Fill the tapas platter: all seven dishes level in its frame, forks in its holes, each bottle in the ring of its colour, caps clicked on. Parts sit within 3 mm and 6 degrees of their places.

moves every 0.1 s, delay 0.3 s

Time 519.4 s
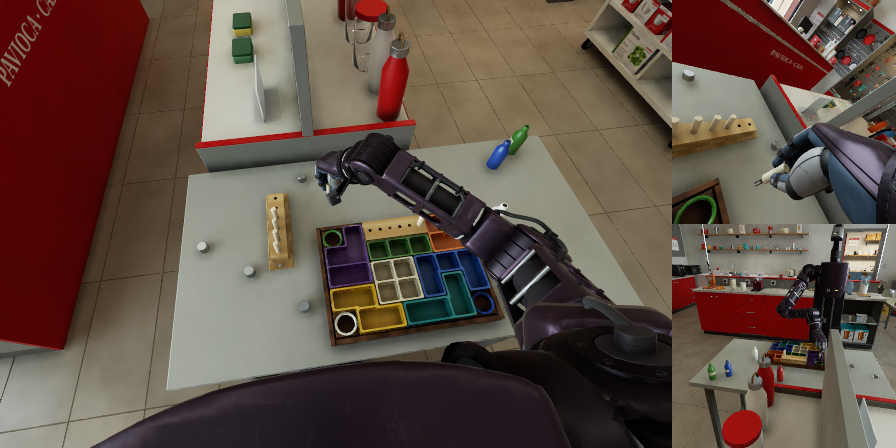C561 R504638347498600501437498577005t513532604i520548605m505549605r492534549l482534544e577603288

R565506488
R554512490r500501499
R535515493
R516514497
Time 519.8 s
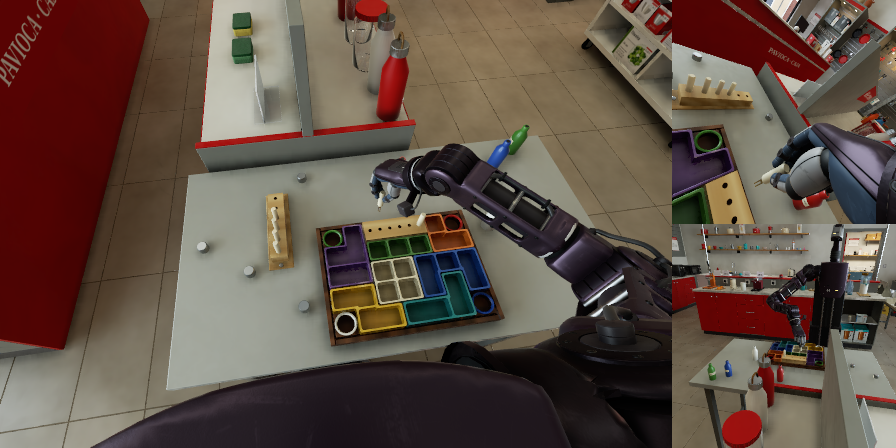C561 R529639342496600502437496577005t513532604i520548605m505549605r492535548l482535543e594595278

R504509499
R500505500
hold
hold
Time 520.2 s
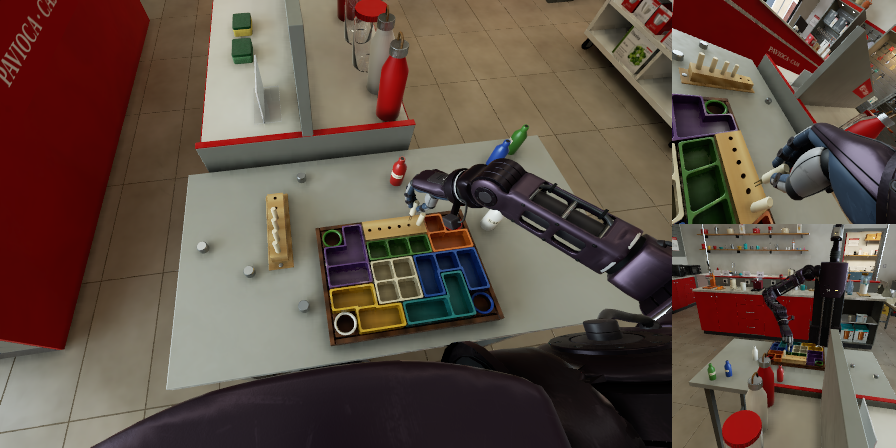C561 R544643340496600502436496577005t513532604i520548605m505549605r492536547l482535543e602587271

hold
R499502499502501500500
R499505498
R498509497503500499500
R498511498503500499500
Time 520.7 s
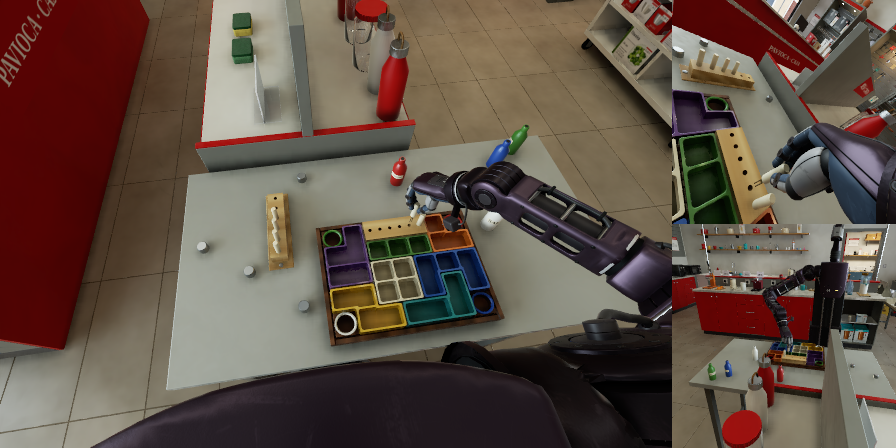C561 R545645340496600502436496577005t513532604i520548605m505549605r492536547l482535543e602588270

R498511498
R499508499
hold
hold
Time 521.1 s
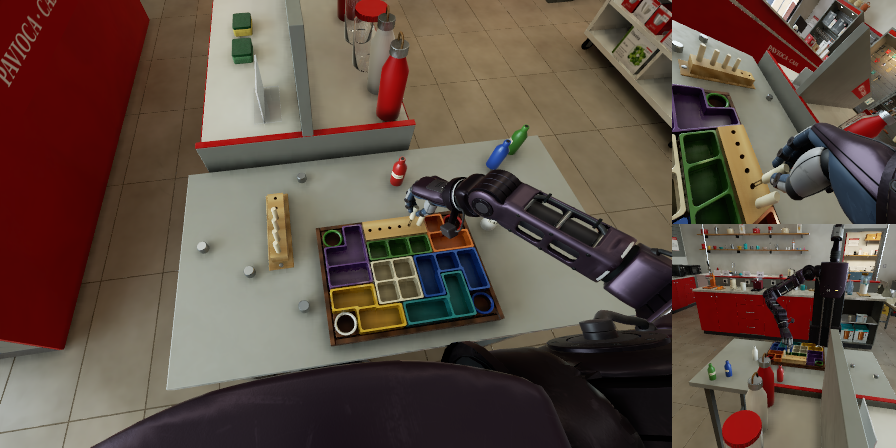C561 R545648339497600505437494577005t513532604i520548605m505549605r492536547l482535543e602590269

R499500500
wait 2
R499502500
R499506500
R499511500
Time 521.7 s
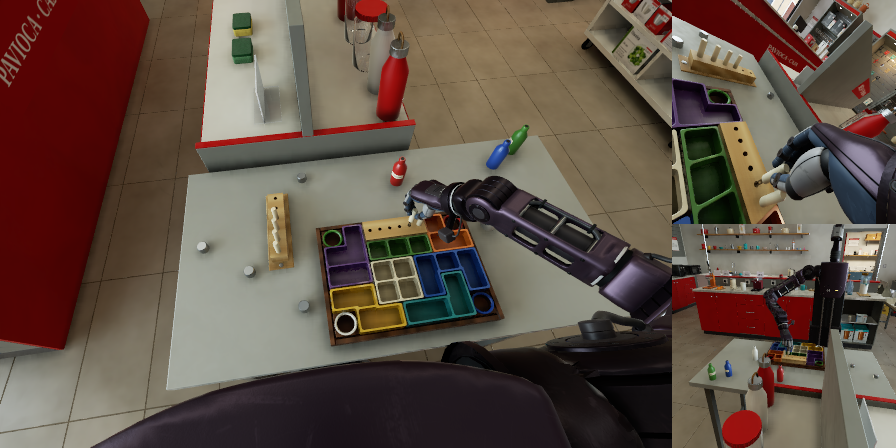C561 R545650339497600506437493577005t513532604i520548605m505549605r492536547l482535543e601591269

R499513499
R499512499
R499509499
R499505500
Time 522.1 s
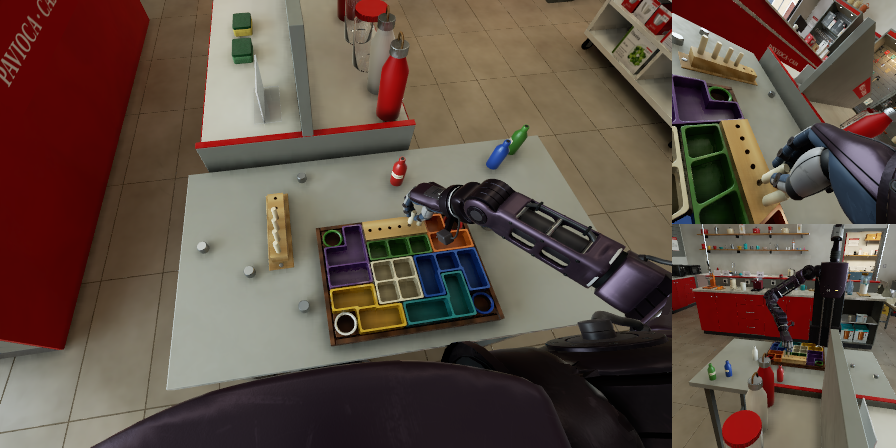C561 R545653339497600506437493577005t513532604i520548605m505549605r492536547l482535543e600592269

Rt500509497m500494497
hold
hold
R499501500t500505499i499498500m500497499
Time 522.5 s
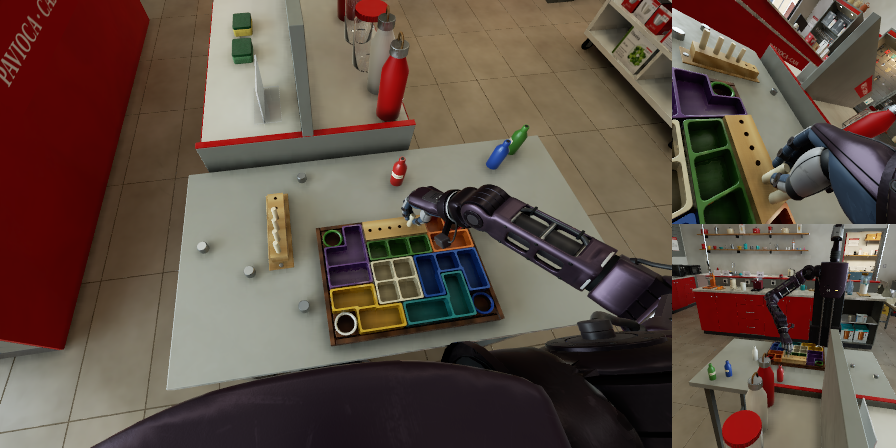C561 R545656339496600506437493577005t513532604i520548605m505549605r492536547l482535543e600593269

Rt500501500i500501500m500500501
Rt500498500i500502500m500502500
Rt500496500i500504500m500504500
Rt500491500i500509500m500509500r500500501l500500501
Rt500490500i500509500m500509500r500497503l501498502
Rt500493500i500506500m500505500r500498505l500498504
Rr500499503l500499503
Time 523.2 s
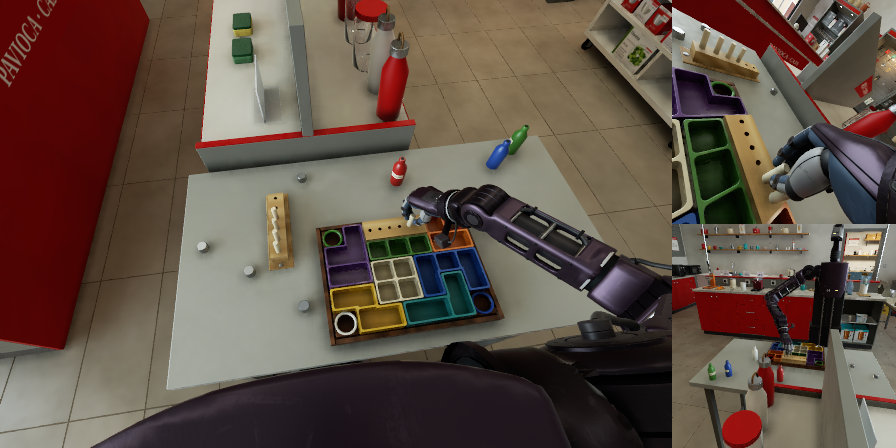C561 R545656339497600506437493577011t513528604i520551605m505552605r492536547l482535543e599594269

R499495499r500500502l500500502
R499488499r500501503l500501503
R495478500
R488470501r500501503l500500501
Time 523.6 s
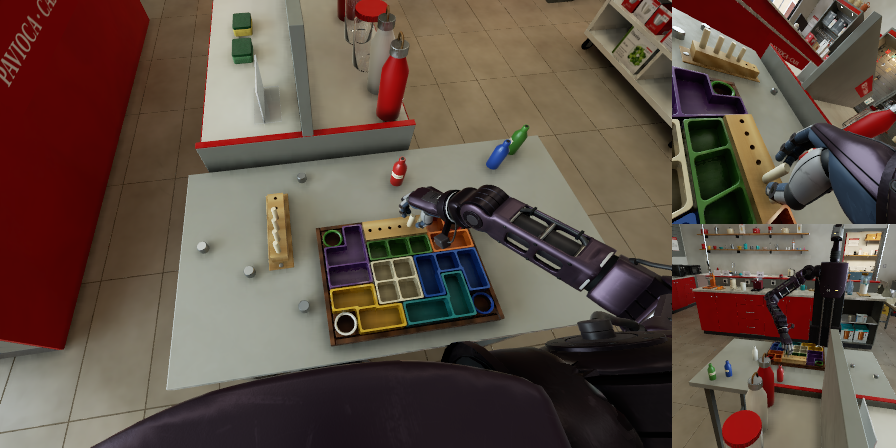C561 R545656339497600506437493577026t513520604i520559605m505559605r492534551l482533546e599594269

R473472503r500500502l501499502
R454483504499500499500
R438495506l500500501
R429499507498500499500
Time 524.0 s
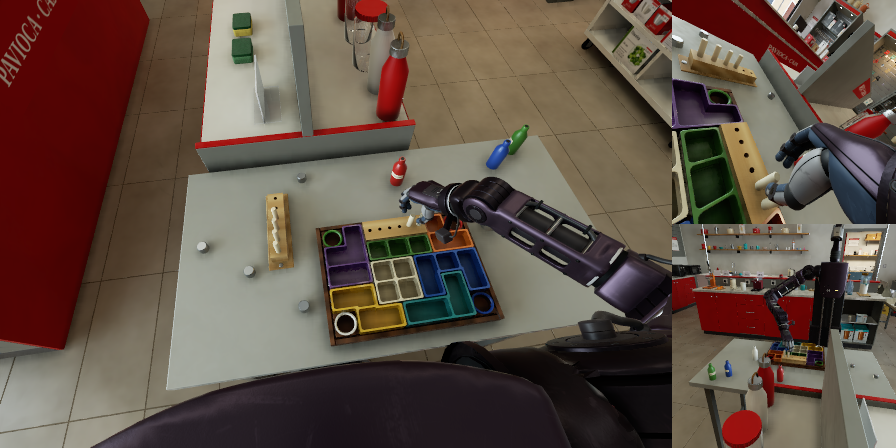C561 R542647339497600506437493577026t513520604i520559605m505559605r492534554l482534549e600592270

R427499507
R425499506499500499500
R425499506499500499500
R426500506499500499500
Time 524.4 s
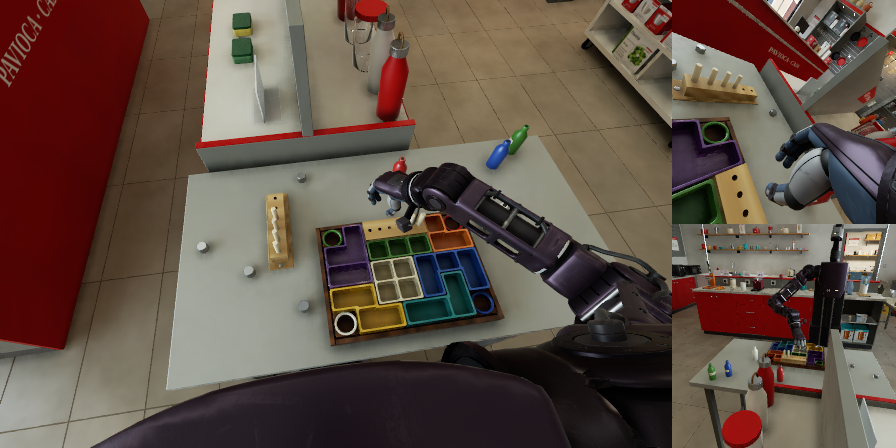C561 R523645341497600504437495577026t513520604i520559605m505559605r492534555l482533550e588602277

R427501506498500499500
R426503506
R433508505499500499500e443497519
R444518504e455493516
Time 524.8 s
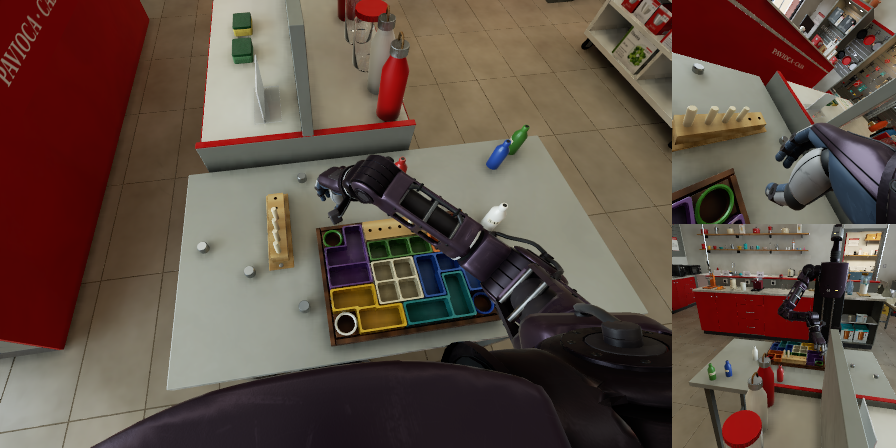C561 R495645344499600502437497578026t513520604i520559605m505559605r492534555l482533550e565611287

R462526503500500500500
R481529501
R494527499
R500520498
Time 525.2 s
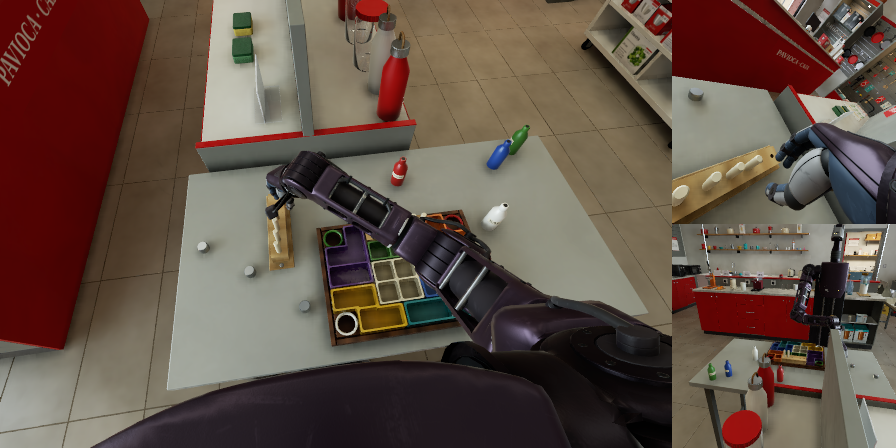C561 R467649346500600500437500577026t513520604i520559605m505559605r492534555l482533550e539610295

R500511499
hold
hold
R500500499
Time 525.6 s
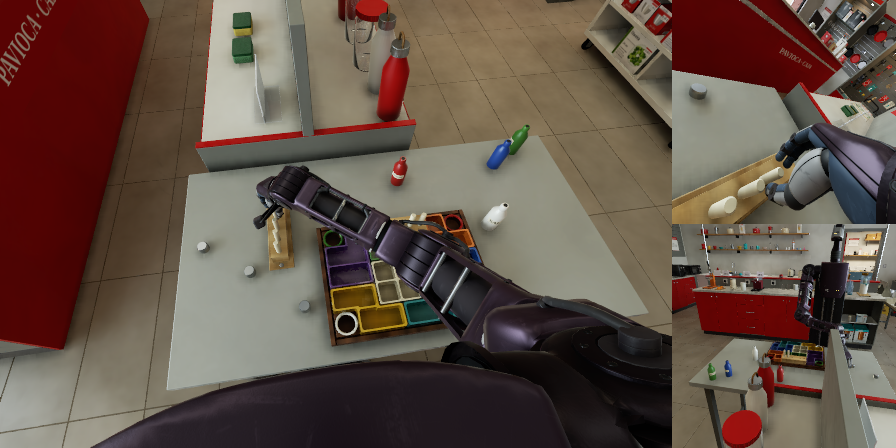C561 R464658346500600500437500577026t513520604i520559605m505559605r492534555l482533550e536611293

hold
hold
hold
Rt500504500i500497500m500496500
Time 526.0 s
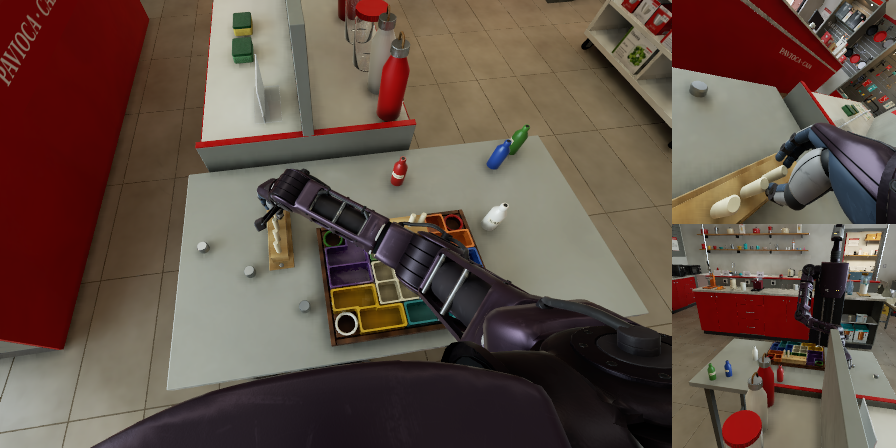C561 R464659346500600500437500577026t513520604i520559605m505559605r492534555l482533550e536611293

hold
Rt500504500i500497500m500496500
Rt500504500i500497500m500496500
Ri500497500m500496500
Rt500503500i500497500m500496500
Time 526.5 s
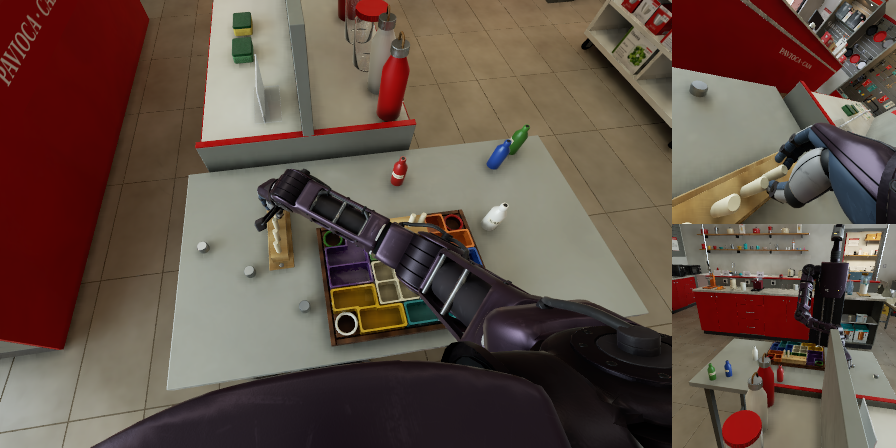C561 R464659346500600500437500577020t513523604i520556605m505556605r492534555l482533550e536611293

Rt500503500i500497500m500496500
Rt500504500i500497500m500496500
Ri500497500m500496500
Rt500504500i500497500m500496500
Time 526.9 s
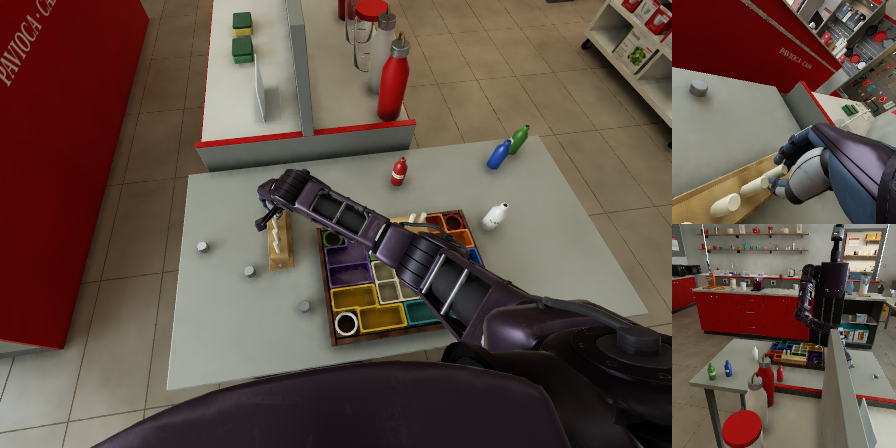C561 R464659346500600500437500577012t513527604i520553605m505550605r492534555l482533550e537611293

R499496500t500499500i500496500m500501500
R499489500m500501500
R501477499t500504499i499500500m500498499
R505463498t501511497i499499499m500495498r500500498l501500499
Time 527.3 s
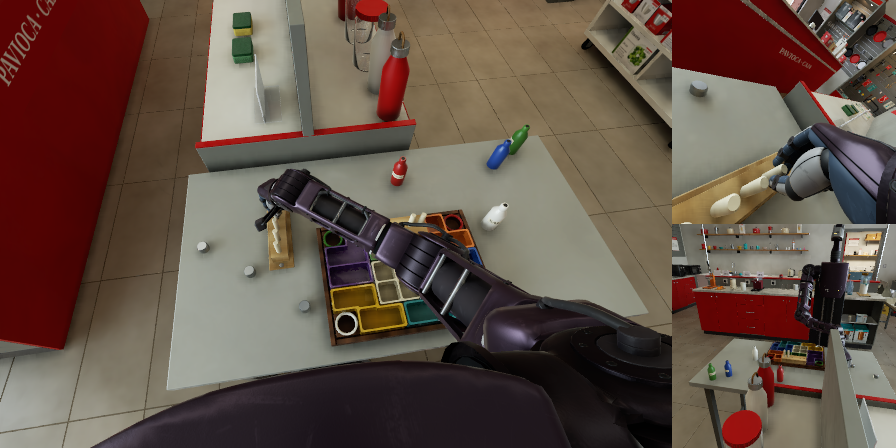C561 R464659346500600500437500577007t513529605i520550605m505548606r492534555l482533550e536611293

R517455498t501510497l501500498e526485516
R534457496i500497499r500500497e541484515
R551469494500500500500t500508497i499496498m499495498l500500498e555488505
R563483492500500501500t500509497i499495498r499500498l500500498e562494491
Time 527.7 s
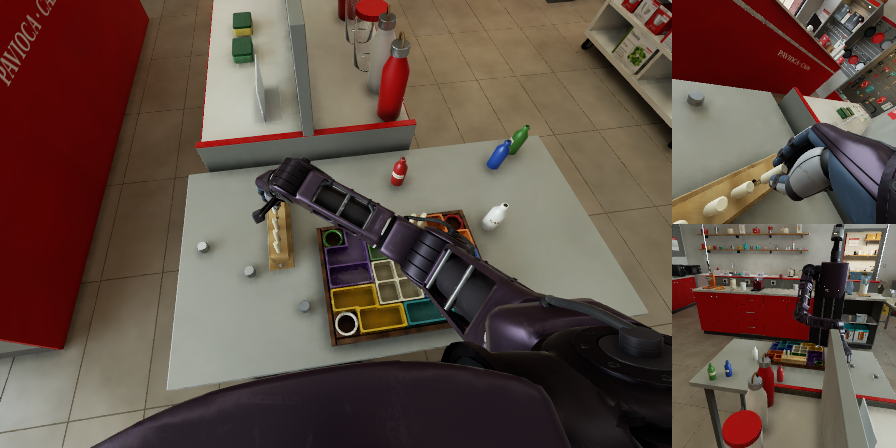C561 R467646346499600500437499577006t513530604i520550605m506548605r492534554l482533549e541609296

R569494491t500510497i499494498m500494498r499500498l500500498e565493483
R569499491501499501500m500495498r500500498l500500498e565489478
R570501492r500500498
R569501492r500500498l500501498e559483470
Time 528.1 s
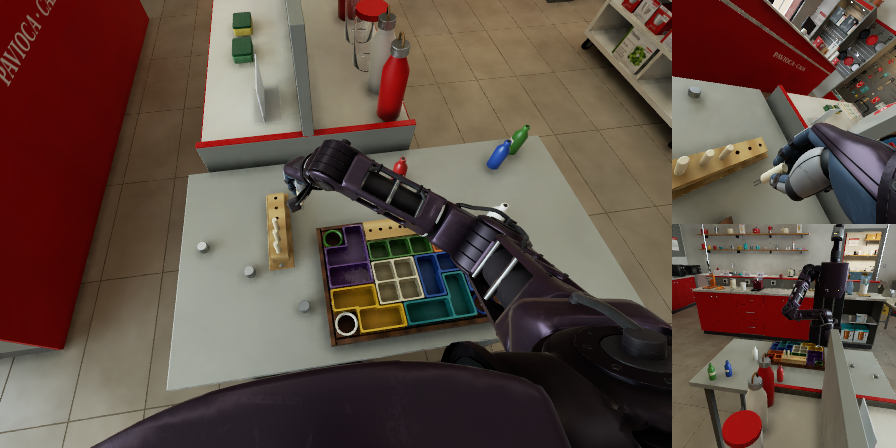C561 R488638344498600501437498578005t513531604i520550605m505546605r492534551l482533547e563605295

R569500492501500500500
R569500491501500501500
R563503492r500501498l500501498
R555510494
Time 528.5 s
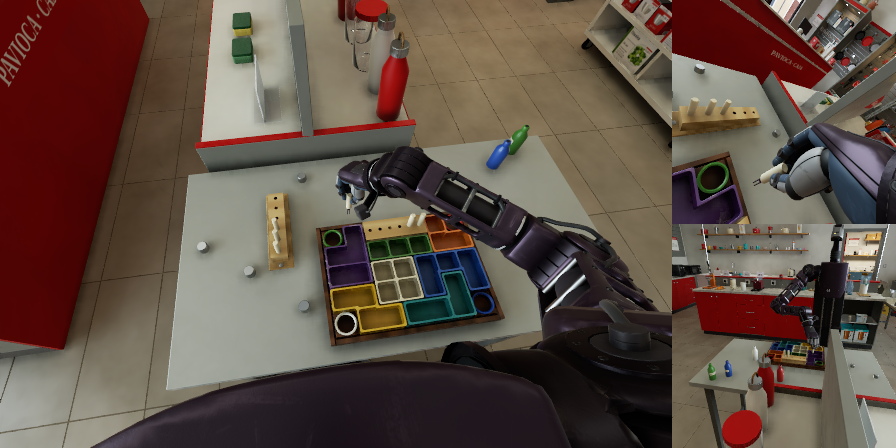C561 R512638341498600502436497577004t513531604i520550605m505546605r492534549l482534545e581601287

R539514496500500500500
R521515498
R508511499r500501500
R501506499
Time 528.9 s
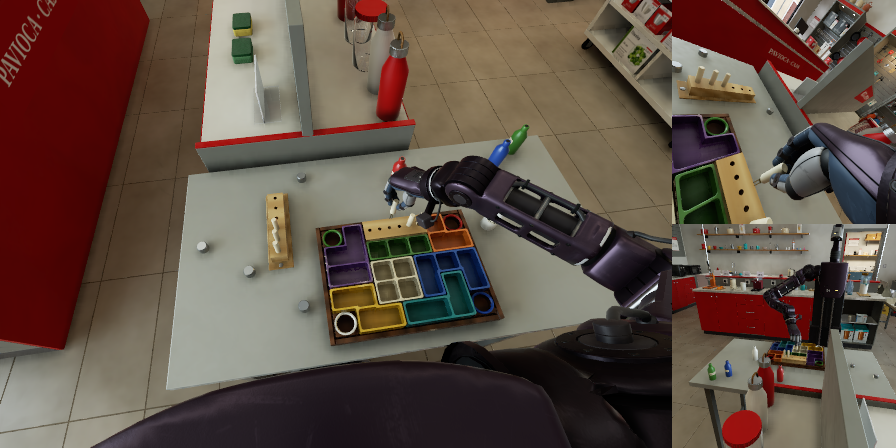C561 R536641339496600503436495577004t513531604i520550605m505546605r492535547l482535543e600588274

R499502499
hold
hold
hold
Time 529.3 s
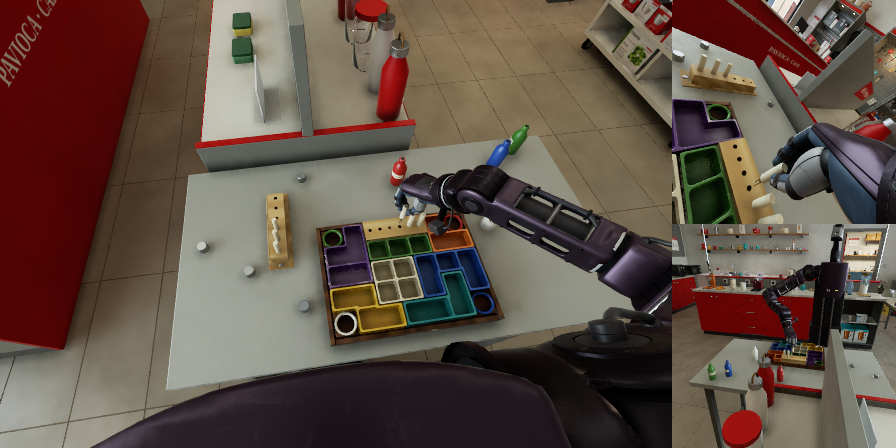C561 R539644339496600504436495577004t513531604i520550605m505546605r492536547l482535543e601588273

R499502500
R499505500501500499500
R499509500
R499511500
R500511500
R499508499
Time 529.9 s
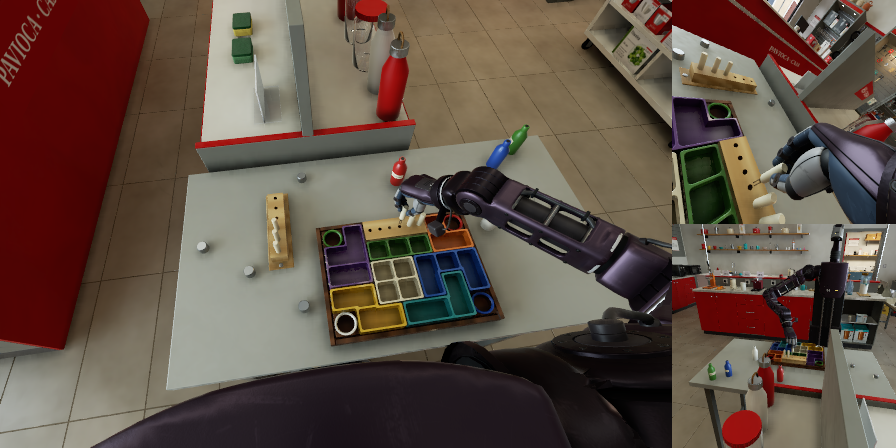C561 R539646339497600504436495577004t513531604i520550605m505546605r492536547l482535543e601589273

R499505499
hold
hold
R499499500
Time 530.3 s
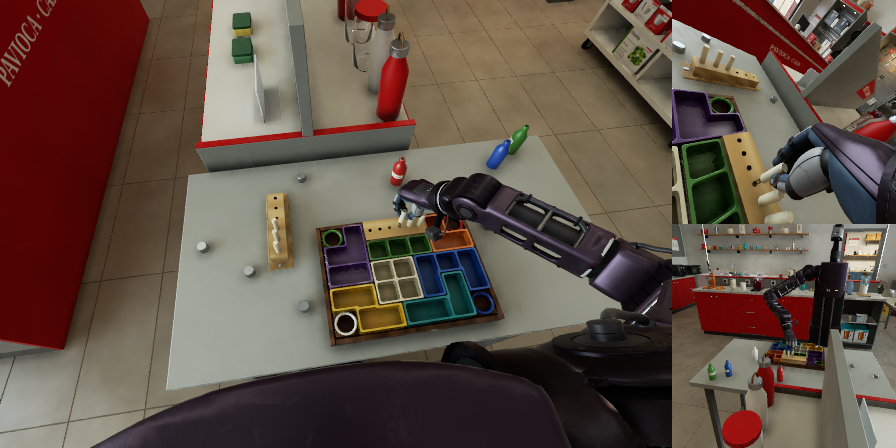C561 R539650339497600504436495577004t513531604i520550605m505546605r492536547l482535543e600591272

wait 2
R499502500
R499506500
R499511499
R499513499
R499512499
R499509500
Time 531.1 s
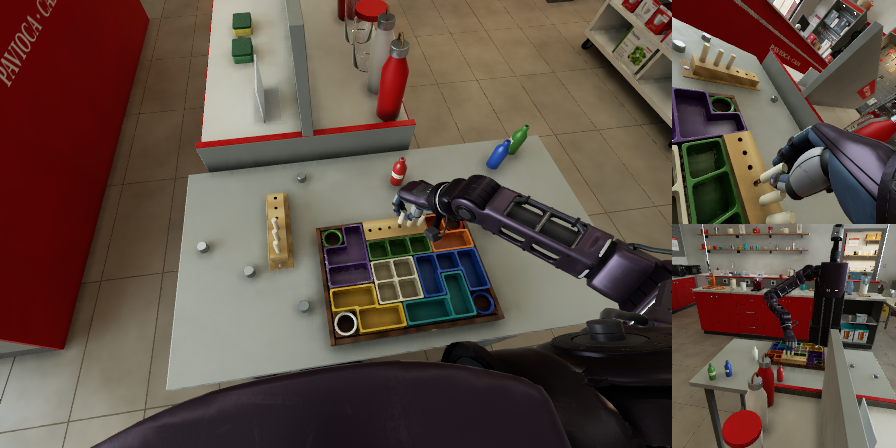C561 R539651339497600504436495577004t513531604i520550605m505546605r492536547l482535543e599592272

R499505500
hold
hold
Rt500505499i499497499m500498499
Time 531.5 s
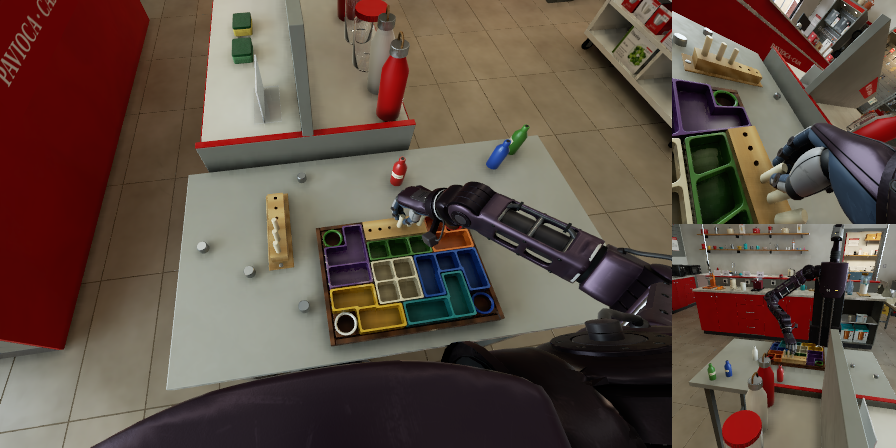C561 R539655339497600504436495577004t513531604i520550605m505546605r492536547l482535543e598593272

Rt501500500i500499500m500499500
Rt500498500i500502500m500502500
Rt500496500i500505500m500505500
Rt500491500i500510500m500513500r500500501l500500501
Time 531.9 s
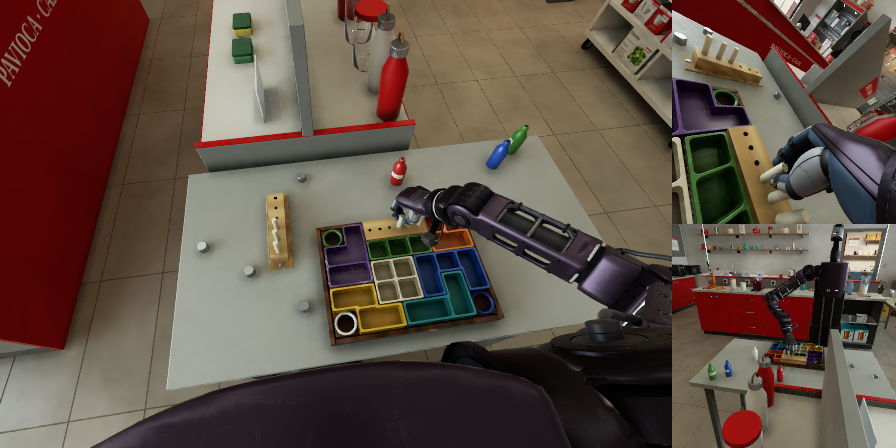C561 R539655339497600504436495577005t513530604i520550605m505546605r492536547l482535543e598593272

Rt500491500i500509500m500512500r500499504l500498504
R499500499t500494500i500504500m500508500r500499503l500499503
Rm500502500r500499505l501498505
R499495499r500499504
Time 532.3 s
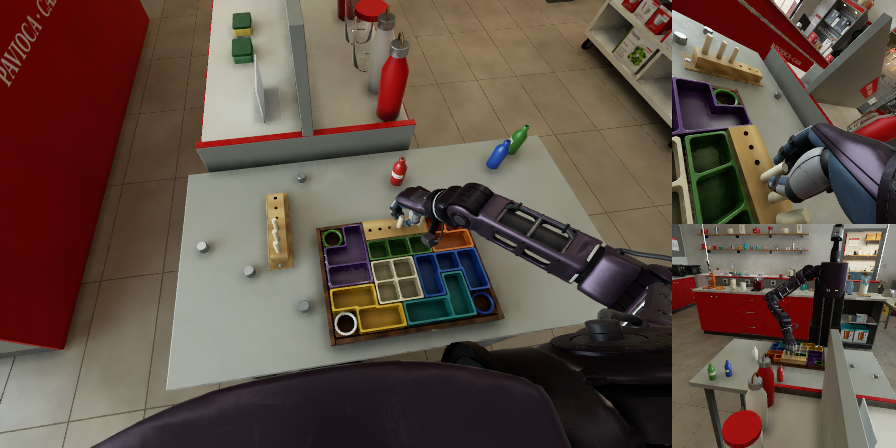C561 R539656339497600504436495577019t513524605i520557605m505554605r492536548l482535543e598593272

R499487500r500499504l501499503
R494477500r500500502
R485470500l500500501
R468473500r500500501
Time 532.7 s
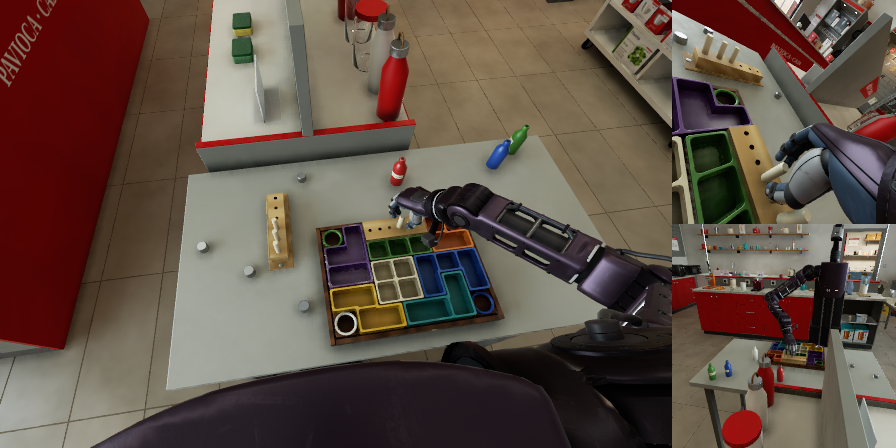C561 R539655339497600504436495577026t513520604i520559605m505559605r492534553l482533548e599593272

R448484500499500499500
R431495500
R423499501499500499500
R421500501499500499500
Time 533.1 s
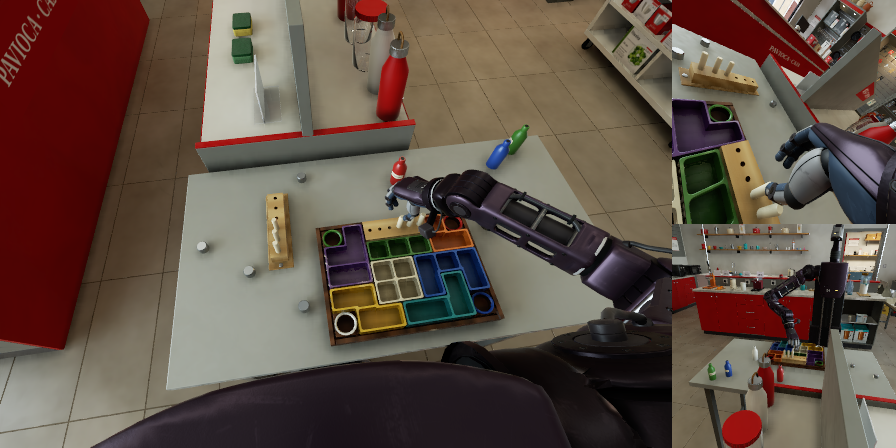C561 R534646339497600504436495577026t513520604i520559605m505559605r492534555l482533549e598592274

R423500500499500499500
R422500499499500499500
R422501499499500500500
R427507500499500500500e436507516
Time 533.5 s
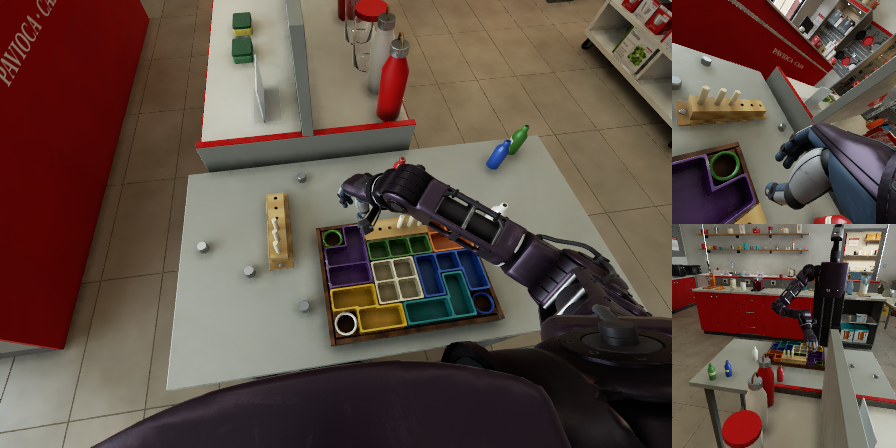C561 R503645339499600502436498577026t513520604i520559605m505559605r492534555l482533550e572608285

R436516500499500499500
R454525499
R474530499
R491528499
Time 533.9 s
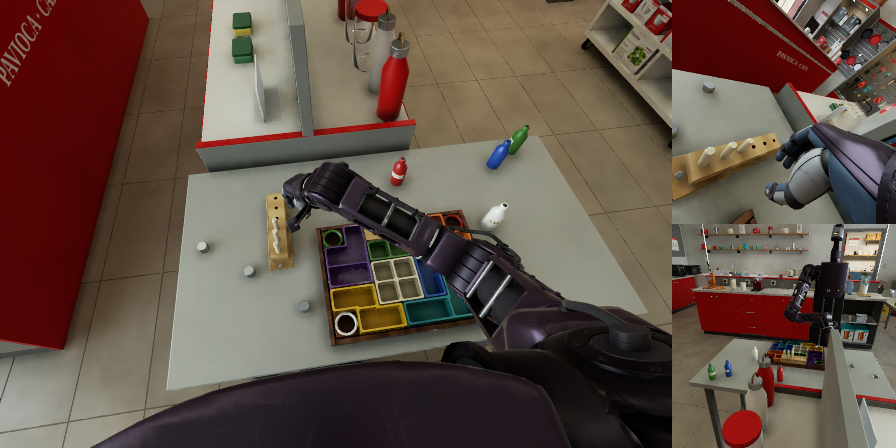C561 R475646339500600500436500577026t513520604i520559605m505559605r492534555l482533550e547612292

R499521499
R501512499
R500505499
hold
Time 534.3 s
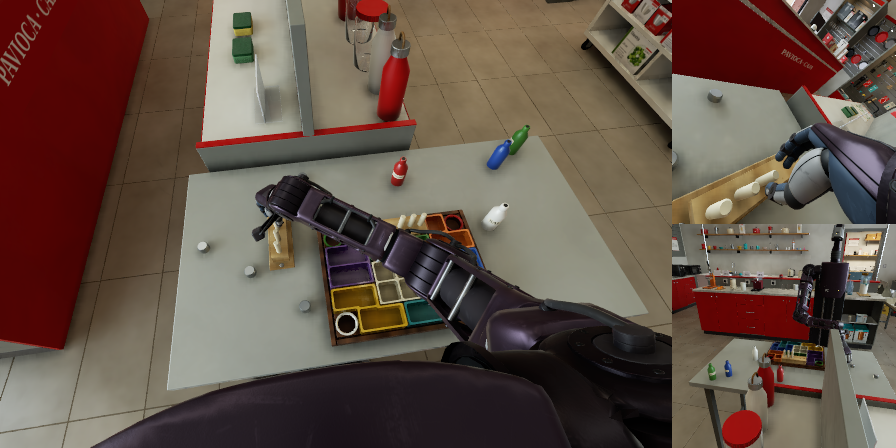C561 R465656339501600500436501577026t513520604i520559605m505559605r492534555l482533550e540613290

hold
hold
Rt500505500i500496500m500496500
hold
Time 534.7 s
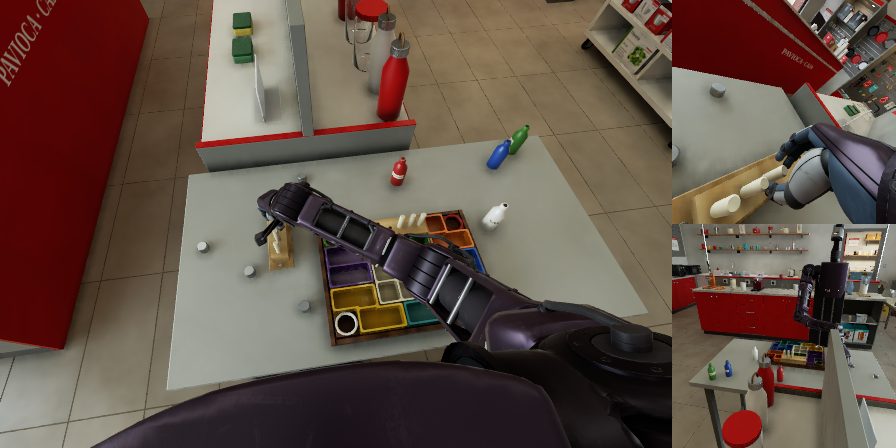C561 R465659339500600500436500577026t513520604i520559605m505559605r492534555l482533550e540614289

Rt500505500i500496500m500496500
Rt500504500i500496500m500496500
Rt499504500i500496500m500496500
Rt499504500i500496500m500496500
Rt500504500i500496500m500496500
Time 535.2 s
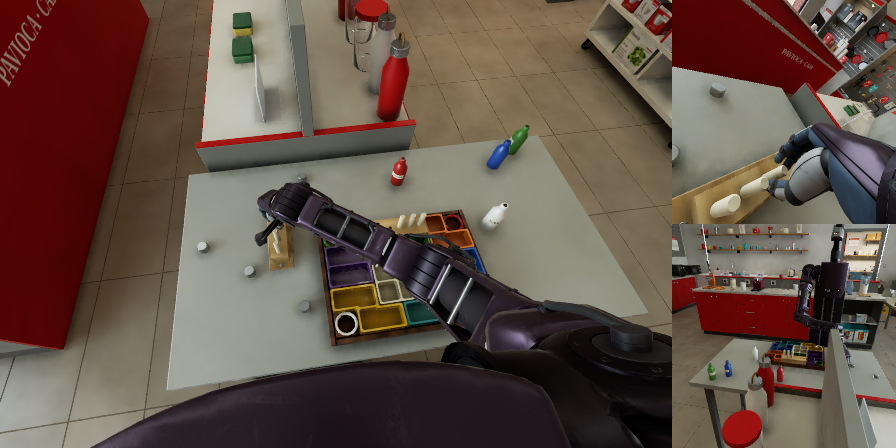C561 R465659339500600500436500577017t513525604i520555605m505554605r492534555l482533550e540614289

Rt500505500i500496500m500496500
Rt500505500i500495500m500496500
Rt500501500i500498500m501500500
Rt501506498i499498499m500498499r500500499
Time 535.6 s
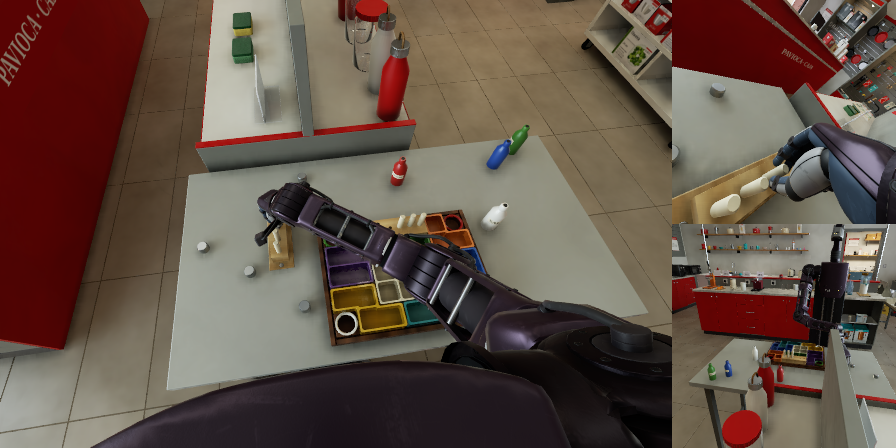C561 R465659339500600500436500577009t512529605i520550605m505550605r492534555l482533550e540614289

Rt501511496i499497498m500496498r500500498l500501498
Rt501514495i498495498m499494497r500500497l501500498
Rt501512496l501500498
R500496499i499494498m500493497r500500498l501500498
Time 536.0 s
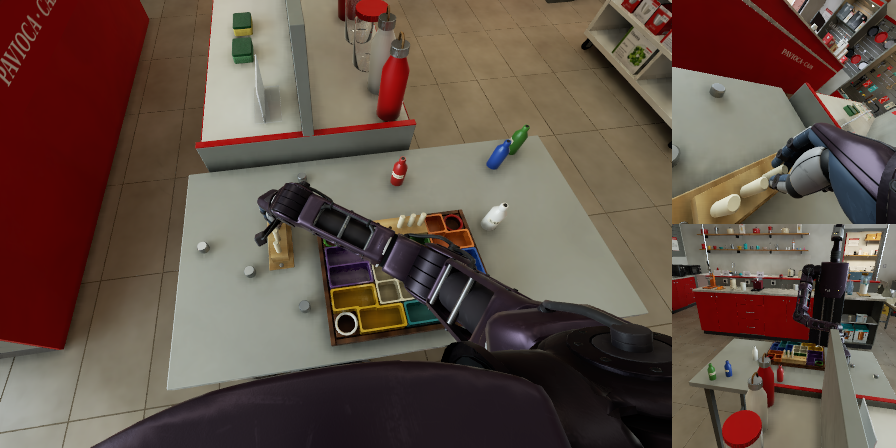C561 R465659339500600500436500577006t513530605i520549605m505549605r492534555l482533550e540614289

R499488499i499493498r500500498l500500498
R502474500r500500498l500500498
R506459500e513488515
R521454500t501512496i499494498r500500498l500500498e528483519
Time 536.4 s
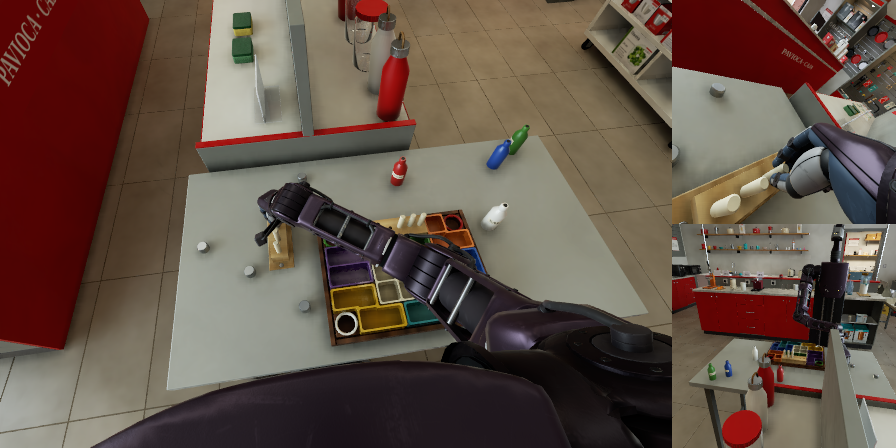C561 R465658339500600500436500577005t513531604i520549605m505549605r492534552l483533547e540614290

R540459499500500501500e544484513
R558473498500500501500e558488500
R569486497501500501500r499501498l500501499e565489489
R572496497
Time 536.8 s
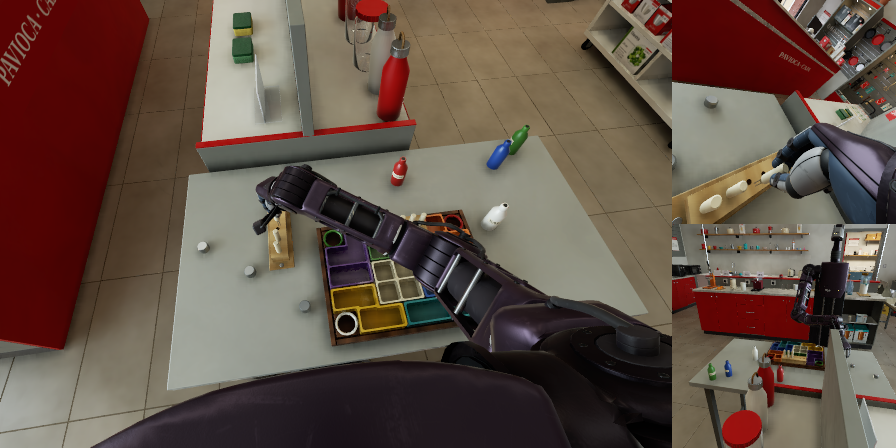C561 R471644339500600501436500577005t513531605i520548605m506549605r492534550l482533545e550609295

R573499497501500501500
R574500497
R574500497501500501500e561473468
R568503498
